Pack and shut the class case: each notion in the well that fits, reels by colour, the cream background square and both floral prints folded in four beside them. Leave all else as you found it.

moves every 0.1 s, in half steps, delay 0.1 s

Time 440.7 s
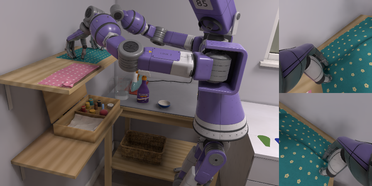C523 R445575572500600500404500528027t515524624i521567626m504566625r487563622e532557592 L430575521500600501596500472026t515476625i521434626m504435625r488437622e496555458

Rt500505500i500494500m500495500r500494500 Lt500494500i500507500m500505500r500506500
Rt500505500i500494500m500495500r500494500 Lt500494499i500507499m500505500r500506500
Rt500505500i500494500m500495500r500494500 L500504500t500494499i500507499m500505500r500506500
Rt500505500i500493499m500495500r500494499 Lt500494499i500507499m500505500r500506500
Rt500506500i500493499m500495500r500494499 Li500506500m500505500r500506499
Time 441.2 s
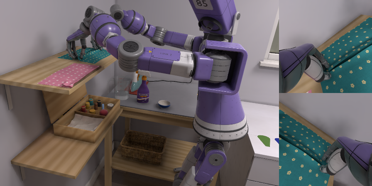C523 R445575572500600500404500528014t515531625i521560626m504559625r487554622e532557592 L430575521500600501596500472011t515469624i521443626m504442625r488446622e496555458

Rt500506500i500493500m500495500r500495500 Lt500496500i500506500m500505500r500505499
R498504502t500506500i500495500m500495500 Lt500496500i500506499m500505500
Rt500507500i500494499m500495500 Lt500495500i500506498m500505500
Rt500507499i500494498m500495500 Lt500494500m500505500
Rt500508499m500495500 Lm500504500
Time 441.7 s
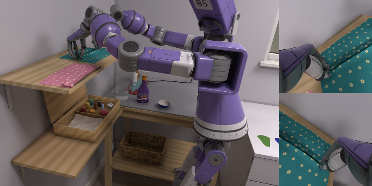C523 R445575572500600500404500528000t515537625i521551626m504551625r487547622e532557592 L430575521500600501596500472001t516466625i521451625m504449625r487453621e496555458

Rt500508499 Lt500487496i499505498m500503498
Lt502473489i498511495m501507496
Rt501512496i499495498m500497498 Lt505462480i497518490m501511494
Rt502525489i498487495m501493496 Lt506464481
Rt504536480i497479490m501490494 Li496518490
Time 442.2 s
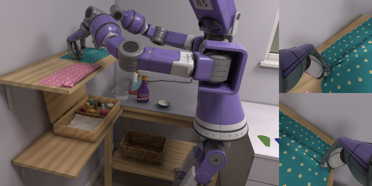C523 R445574572500600500404500528000t515541626i521550625m504547626r487547622e532557592 L430575521500600501596500472000t514459624i522455624m505455624r488453621e496555458

Rt505536479i498477488m501490494
hold
Rt506532481i497478489
hold
R500500500 L500498500
R498484500500500502500 L500482502500498502500
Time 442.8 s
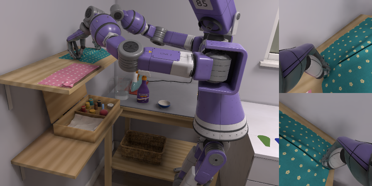C523 R445575572500600500404500528000t514547623i522551626m504545624r487547622e532557592 L430575521500600501596500472000t514458623i521454624m505455624r488453621e496555458

R496464501501498504500 L503462504499496504500m500508495
R494452501501498508500 L505450503501498506500
R494452503501500510500 L503450504501500510500
R492454503504500514500 L494454503504500516500
R492456503505500518500t501496501i499499499m500505501r500504500 L490458503505500518500
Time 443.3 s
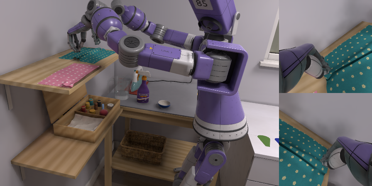C523 R444566572495600501404495527000t514547623i522551626m504545624r487547622e532553591 L430565522495600501596505473000t513457623i521454624m503455624r488453621e496550459

R494474503504500514500 L492474501504500512500t504486495i499506497m501500499r500496500
Rt501502499i499496498m500504500
Rt503525488i498482492m500496497 Lt504483493i498509496m501501498
R500502500t504534481i497477489m500492495 Lt506469482i497518490m501507495
Li497519490
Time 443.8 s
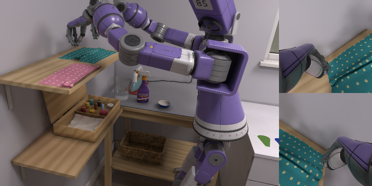C523 R443560573487599504405486527000t515546623i521553626m504548624r487551622e533552592 L429559522487599503595514473000t514456623i522451625m504452624r488449621e496549458

Rt504524487i498480491m501495497 Lt506470483
Rt504516493i498486494m502498499
Rt504515493 Lt507473484
Rt503518491i496485493m501496498
R500502500 L500502500
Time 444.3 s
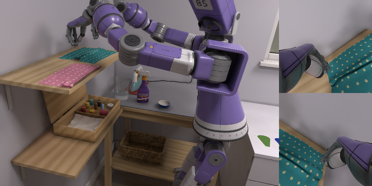C523 R443560573487599504405486527000t515549622i524551626m504548624r487551622e533552592 L429559522487599503595513473000t513453622i521452625m503452624r488449621e496549458

Rt503520490i497484493
Ri500481492
Rt505519490
Rt504517492i500482493m501496498
Rt502513493i495490495m501496498
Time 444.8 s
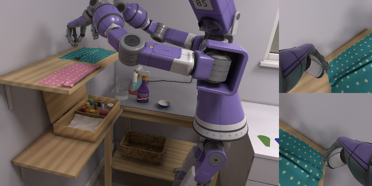C523 R443560573487599504405486527000t515552621i525548625m503548624r487551622e533552592 L429560522487599503595513473000t513453622i521452625m503452624r487449621e496549458

Rt503514493i495491496m501495498
Ri496489495
Rt504514492i497488494
Rt503508496i498490495m501496498
Rt505507497i501490496m502496498
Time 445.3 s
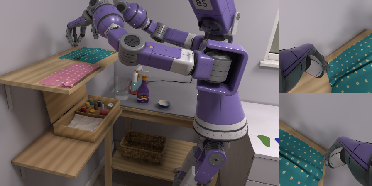C523 R443560573487599504405486527000t512555620i519549625m503549625r487551622e533552592 L429560522487599503595513473000t513453622i521452625m503452624r487449621e496549458

Rt506511495i501488495m502494497
Rt505513493i499487494m502494496
Rt504510495i499488495m501495497
Ri499489495
Rt503512493i497488494m501494497
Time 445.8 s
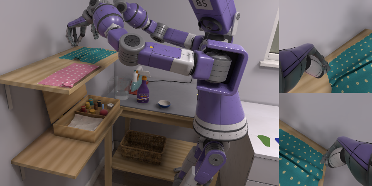C523 R443560573487599504405486527000t514556620i523548625m504549624r487551622e533552592 L429560522487599503595513473000t513453622i521452625m503452624r487449621e496549458

Rt503510495i497490495m501495498
Rt503512494i497489495
Rt504513493i497488495m501494497
Rt503510494i496491495m501495497
Rt502506497i496493497m501497498
Rt503507497i498491496
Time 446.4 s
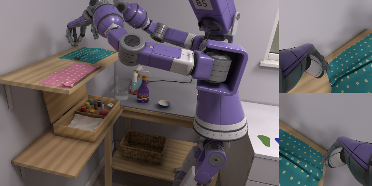C523 R443560573487599503405486527000t514556619i521548624m504548624r487551622e533552592 L429560522487599503595513473000t513453622i521452625m503452624r487449621e496549458

Rt504514492i498486493m501494496
Rt504512494i498487494m501494497
hold
Rt505513492i499486493
Rt505511494i500487494
Rt505512493
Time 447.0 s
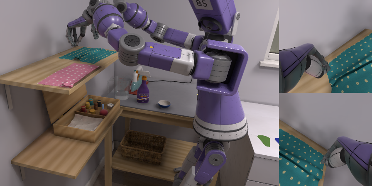C523 R443560573487599503405486527000t514557619i522547624m504549625r487551622e533552592 L429560522487599503595513473000t513453622i521452625m503452624r487449621e496549458

Rt503514492i496488494m501493496
Ri495491495
Rt503514492
Rt504516490i497486493m500493496
Rt506518488i500485492m501492495
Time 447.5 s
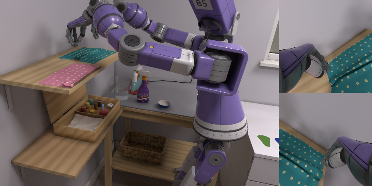C523 R443560573487599503405486527000t513557619i519546623m504549624r487551622e533552592 L429560522487599503595513473000t513453622i521452625m503452624r487449621e496549458

Rt506518489
Rt505517490i498486493m501493496
Rt506519488i498485492m501492495 Lt506474485
R500502500t505512493i499491496m501497498r500504500 L500502500t505480489i498513493m501504497r500497501
R500502500500500498500t503487503i501511502m501512502r499515501 L502504498500500498500t503502499i500493500m500491501r499487502
R502506500499500496500t501462507i500531503m499529503r499530502 L504508497499500496500t502524503i501475502m500475502r500476501
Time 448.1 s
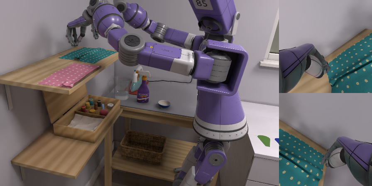C523 R443560573487599503405486527000t513558618i521545623m502548623r487551622e533552592 L429560522487599503595513473000t513453622i522452625m503452624r487448621e496549458

R504508497497500494500t500455507i500533503m500531503r500528499 L506508497499500494500t502531504i500471502m500472503r500476500
R506510497497500492500i500528503m500528502r501518498 L506510499499498494500t501527503i499480500m501484501
R506508499499500494500t502474501i499518499m502513499 L506508499499498494500t500514500i498490498m501490499
R504508499499500496500i499507499 L504508499i499497499m501496499r500498499
R502506498499500496500 L504506497499500496500
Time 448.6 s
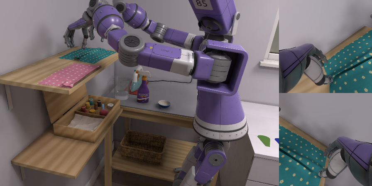C523 R444562572492600502404491527050t514515625i522578626m503581626r487583621e532552591 L430562522492600503596509474043t515483625i521424625m503425626r487421622e496550458

R500504498m500501500
L500500500
hold
hold
hold
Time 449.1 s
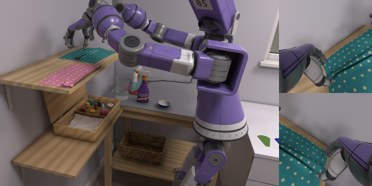C523 R444563572493600502404493527057t515511624i521583625m504583625r487583621e532552591 L431563521493600502596507474048t515485624i521421625m504422625r487421621e496550459

hold
hold
L500498500
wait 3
R506512499499500494500 L506514497497502496500
R512524498499500490500 L509526495495502491500
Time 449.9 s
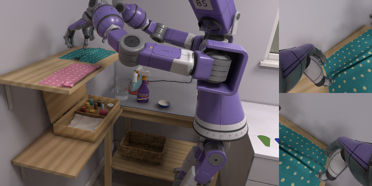C523 R444563572493600502404493527057t515511624i521583625m504583625r487583621e532552591 L431563521493600502596507474048t515485624i521421625m504422625r487421621e496550459

R510532497497500490500 L507534495497500490500
R506530499497500494500 L506534499499500494500
R504532499 L504536499499500496500
R502532500500500498500 L502532498497500496500
R500518500 L500518498
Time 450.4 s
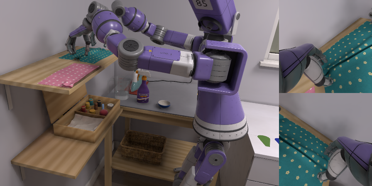C523 R447571572500600500404500527057t515511624i521583625m504583625r487584621e532556592 L433571521499600500596501473048t515485624i521422625m504422625r487421621e496554458

R500506500 L500506500
hold
hold
R500504500 L500502500
R500508500 L500508500
R500510500 L500510500
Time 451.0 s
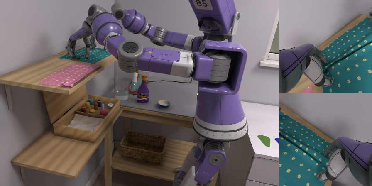C523 R447573571500600500404500527057t515511624i521583625m504583625r487584621e533557592 L433573521500600499596499473048t515485624i521422625m504422625r487421621e496555458

hold
R500502500 L500504500
R500502500
R500504500
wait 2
Rt500495500i500505500m500506500r500505500 Lt500505500i500495500m500495500r500495500
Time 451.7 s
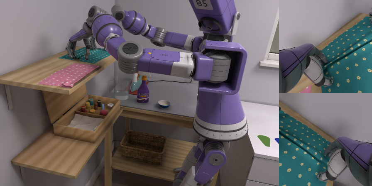C523 R447575571500600500404500527058t515511624i521583625m504583625r487584621e533558593 L433575521500600499596500473048t515485624i521422625m504422625r487421621e496556457

Rt500489500i500511500m500513500r500511500 Lt500511500i499487500m500489500r500490500
Rt500484501i500516500m500521500r500516500 Lt500516500i499480499m500483500r500485500
Rt500485500m500524499 L498504498t500518500i499475497m500478499r500483500
Ri500506500m500519498r500509500 Lt500517499i500480497m500474498r500486500
Rt500496499i500504500m501512498r500505500 L498502500i501494500m500478498
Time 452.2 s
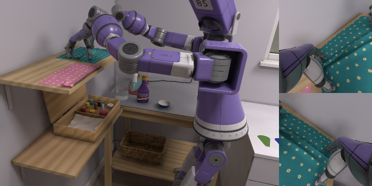C523 R447575571500600500404500527095t515493625i521599626m504607625r487600622e533558593 L433575520500600499596500473089t515503625i520397624m504402625r487403622e496556457

Ri500503500m500502500 Li501501501m500485498r500494500
R500502500i500503500m500493502 Lm500494499
Rm500490502 L500500500m500507502
Rm500492501 L500502500m500511502
Rm500493501 L500504500m500510502
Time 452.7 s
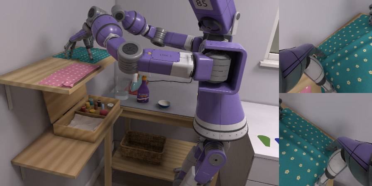C523 R447575571500600500404500527096t515491624i521603625m504607625r487603622e533558593 L433575520500600499596499473096t515511623i521395624m504387624r487394622e495556457

Rm500494500 Lm500507501
L500506500m500506501
R500504500
Rm500497501 L500504500m500506502
hold
Lm500506502
L500504500
R498502500m500497501 Lm501506501
L500502500
hold
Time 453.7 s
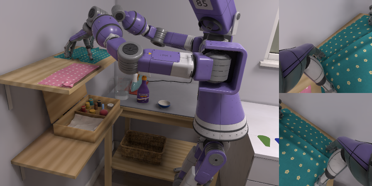C523 R447575571499600500404499527096t515491624i521603625m504602625r487603622e533559593 L433575521499600499596501473096t515511623i521395624m504394625r487394622e495557457

Rm500498501 Lm500505501
Lm500504501
Rm500499501 Lm500503501
R500502500
Lm500502501
Lm499501501
hold
Rm500499500 Lm499501500
R500500502 L500502500
R500492502500498498500m499500500 L500496498m500500499
R500484502 L500488498502500498500
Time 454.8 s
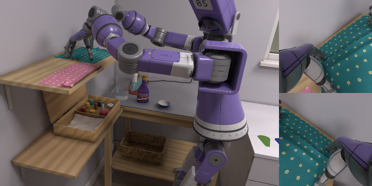C523 R447575572500600500404500527096t515491624i521603625m504602626r487603622e533558593 L433575521500600499596500473096t515511623i521395624m504397626r487394622e495556457

R502480500500500498500m500501500 L500482500502500498500m500499500
R502486498 L502486502m500498500
hold
hold
hold
R500500500
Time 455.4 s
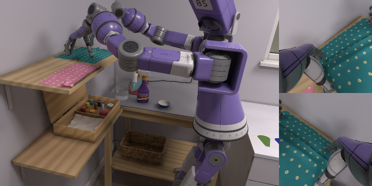C523 R447571572501600500404501526096t515491624i521603625m504603626r487603622e532556592 L433572521501600500596499473096t515511623i521395624m504395625r487394622e496555458

Rt500504501i500495501m500498500r500497500 Lt500498501i500506501m500503500r500503500
R498502502t500510501i500490501m500492500r500492500 L496502501t500493501i500512501m500508500r500508500
R496502503t500513500i500487500m500489499r500488500 L492502501t500488501i500514501m500512500r500512500
R492504501t500511500i500490500m500489500r500488500 L488502502t500487501i500512500m500512500r500512500
R492502501500502500500t500509500i500490500m500488500r500488500 L486502502t500491500i500511500m500512500r500512500
R492502501t500506500i500495500m500492500r500493500 L486502502i500511500m500512500r500512500
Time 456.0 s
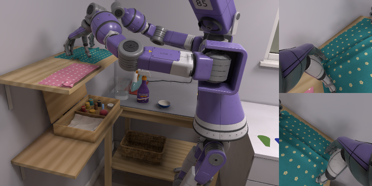C523 R446572572501600500404501526073t515504625i521590626m504592625r487592622e532556591 L432572521501600500596499473077t515501626i521410626m504407625r487406622e496554459

R494502501t500510500i500495500m500498500r500495500 L488502502500502500500t500498498i500511500m500512500r500512500
R494502501t500500499i500500499m500498500 L492502501t500492500i500505500m500506500r500505500
Rt500503500i500496500m500495500r500496500 L494500501t500488500i500504500m500505500r500505500
Rt500508500i500495500m500496500 Lt500489500i500501500m500503500r500503500
Rt501524497i500487499m500493499 Li500506499m500504499
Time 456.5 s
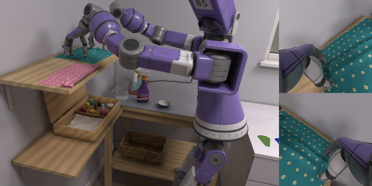C523 R445572572501600500404501527058t515511624i521584625m504584625r487583622e531556590 L429572521501600500596499472053t515490625i521422626m504421625r487420622e496553461

R500500500498502500500t500501500i500498500m500499500 Lt500500499i500501500m500502500
Ri500502500 L500502500t500497500i500501500
R500502500500500500500 Lt500499500i500497500
hold
Rt500498500i500501500
